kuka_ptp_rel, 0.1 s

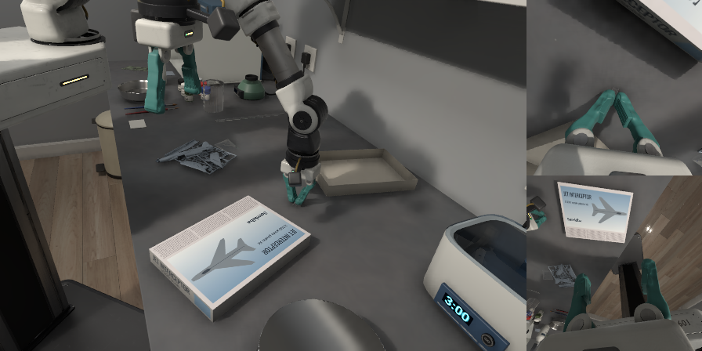R joints -36 19 -5 107 2 54 29, 401 26 1059, 0 0 -100, 0 -100 0, 72. L joints 22 75 16 72 -27 36 -94, 529 273 776, 1 0 -100, -99 14 -1, 0. Torso joints 715. Camera 660 -346 1215, -28 80 -53, 93 37 7

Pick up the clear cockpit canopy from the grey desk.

L: PTP_REL {A1 0.24, A2 -0.78, A3 -0.46, A4 1.69, A5 0.24, A6 -0.82, A7 1.09}
